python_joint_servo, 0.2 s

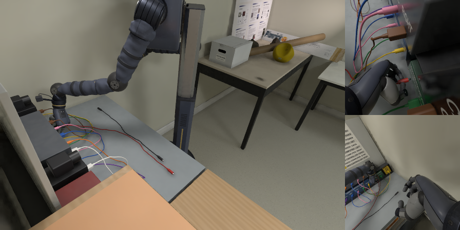R joints -42 4 11 125 73 -54 -9, 281 -122 223, 3 85 -53, 100 -4 0, 15, tips 17 25 106, 18 68 107, 6 44 74, -10 40 66, -21 39 59. L joints 23 6 -3 57 -17 -79 164, 558 350 50, 58 12 -80, 74 -49 46, 1, tips 17 -34 106, 19 -57 108, 7 -44 67, -10 -42 60, -22 -41 55. Torso joints 881. Base. Camera -91 1106 786, 4 -81 -59, -99 -9 6
right.servo_j([-0.728, 0.069, 0.193, 2.189, 1.273, -0.948, -0.149])
right.gripper.move(0.015)
right.move_thumb(0.017, 0.025, 0.106)
right.move_index(0.018, 0.068, 0.107)
right.move_middle(0.006, 0.044, 0.074)
right.move_ring(-0.010, 0.040, 0.066)
right.move_little(-0.021, 0.039, 0.059)
left.servo_j([0.396, 0.101, -0.053, 0.993, -0.295, -1.375, 2.856])
left.gripper.move(0.001)
left.move_thumb(0.017, -0.034, 0.106)
left.move_index(0.019, -0.057, 0.108)
left.move_middle(0.007, -0.044, 0.067)
left.move_ring(-0.010, -0.042, 0.060)
left.move_little(-0.022, -0.041, 0.055)
torso.move(0.881)
base.move(0.000, 0.000, 0.000)

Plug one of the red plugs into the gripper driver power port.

right.move_thumb(0.018, 0.025, 0.107)
right.move_middle(0.006, 0.043, 0.073)
right.move_little(-0.022, 0.039, 0.059)
left.servo_j([0.398, 0.103, -0.051, 0.990, -0.293, -1.374, 2.854])
left.gripper.move(0.000)
left.move_thumb(0.017, -0.035, 0.105)
left.move_index(0.019, -0.054, 0.106)
left.move_ring(-0.010, -0.041, 0.060)
left.move_little(-0.021, -0.041, 0.054)
